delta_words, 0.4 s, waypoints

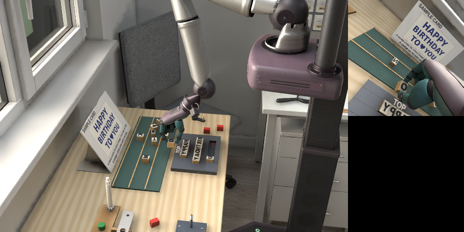R -10 911 1358, 0 100 0, -100 0 9, 11, tips 15 29 124, 15 65 125, 6 45 63, -10 42 56, -22 42 51. Base. Camera 986, 0 51 86, 100 0 0

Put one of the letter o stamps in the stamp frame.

R right 118 down 1 near 12 cw 3 close 11t501513497i502487497m500499500r500500500l501499501 B500500500
